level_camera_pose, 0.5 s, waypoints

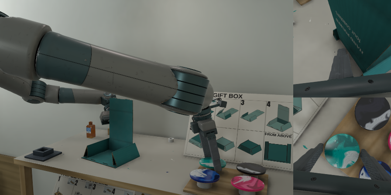R 235 374 950, 24 97 2, 8 0 -100, 104. L -104 380 1198, 36 71 -61, -86 0 -51, 0. Base. Camera 421, 0 15 99, 100 1 0
R559593487524597502508500400104 L474595549536571439414500449000 B500500500

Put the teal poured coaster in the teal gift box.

R557586488524597502508500400085
